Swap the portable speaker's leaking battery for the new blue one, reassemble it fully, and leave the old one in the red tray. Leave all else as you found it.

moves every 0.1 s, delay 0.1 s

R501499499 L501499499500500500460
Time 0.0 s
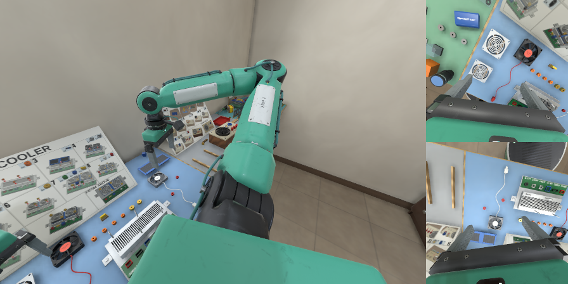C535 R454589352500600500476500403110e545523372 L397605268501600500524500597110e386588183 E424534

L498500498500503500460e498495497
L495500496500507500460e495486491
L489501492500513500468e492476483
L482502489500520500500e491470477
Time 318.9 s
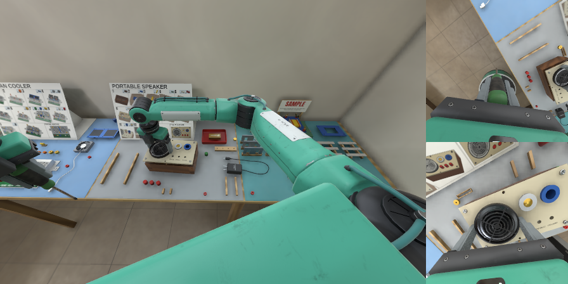C550 R440630348500600500596500472095e533576348 L387587291498600502568500573029e341555213 E480549

R502503500
R502504499
R502503499
R501503499
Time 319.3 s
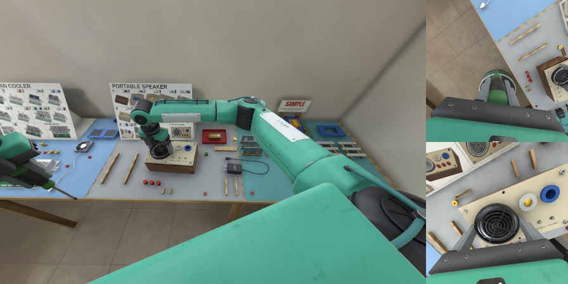C550 R440632348500600500596500472095e534577348 L387587291498600502568500573029e341555213 E480549

R501503499
R501503499
R501502499
hold
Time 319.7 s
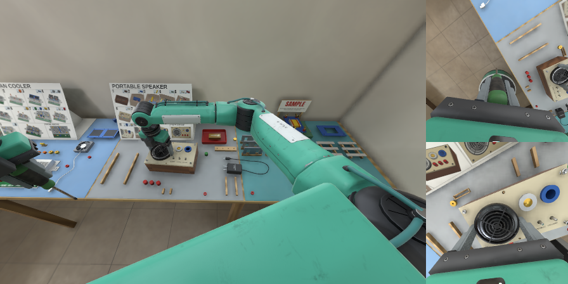C550 R440634348500600499596500472095e533579347 L387587291498600502568500573029e340555213 E480549

R501498499500500500500
hold
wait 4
R501499500500500500515
hold
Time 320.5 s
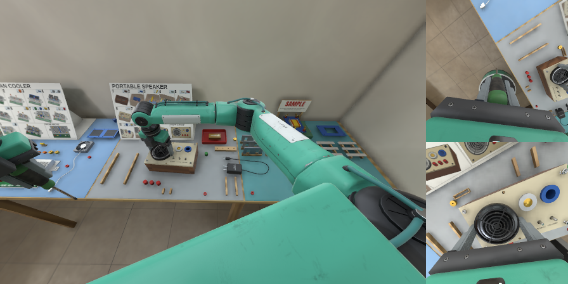C550 R440634348500600499596499472096e533579347 L387587291498600502568500573029e341555213 E480549

hold
R502499499
hold
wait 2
R501493500 L505499504500499500500
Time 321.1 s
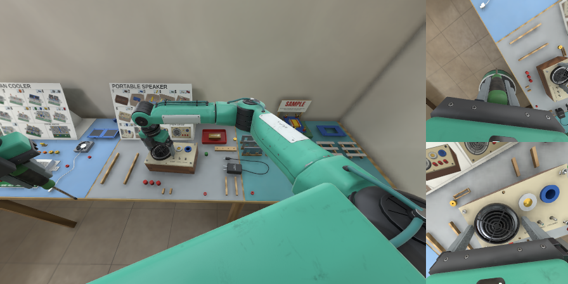C550 R440634348500600499596499472110e533579347 L387587291498600502568500573029e341555213 E480549

R502483499 L509499511500497500500
R505472499 L515499523500495500500
R510464499500501500500 L521499533500493500500
R522466500500504500500 L525500540500491501500
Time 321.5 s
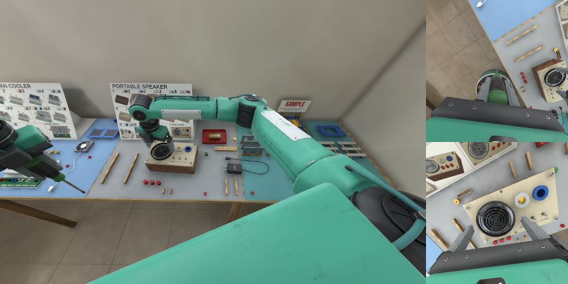C550 R442625348500600499596499472110e534576348 L391587299498600501564500577029e341555220 E480549

R536474498500506500500 L528500544501490501500
R549485499500507500500 L530500546501489500500
R556492498500508500500e553497506 L530500546501489500500e518496553
R559495498500508500500e556499502 L529500546501490500500e523495549
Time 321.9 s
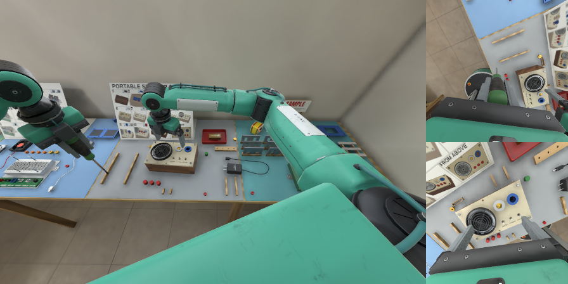C550 R458616348500600500593500464110e547572351 L403588318498600500551501586029e346555243 E480549

R560495498500508500500e557500499 L528499546501490500500
R560496498499509500500 L528500546501489500500
R561496498499509500500 L529500547501489500500
R561496498500509499500 L529499547501489500500
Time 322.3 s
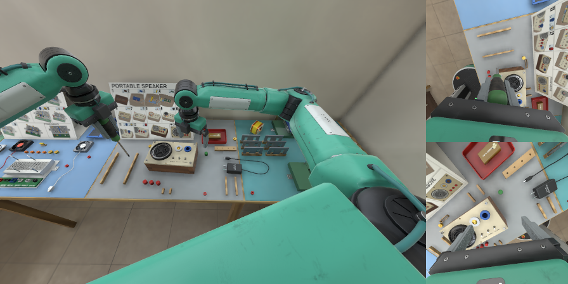C550 R483614347499600500588501452110e572571351 L415588338497600500537501593029e356553264 E480549

R561496498500509499500 L529500546501490501500e535494541
R560496498499509500500 L525500542501491501500
R560496497499509500500 L522500536502491500500
R560496497500509499500 L516504526502493500500
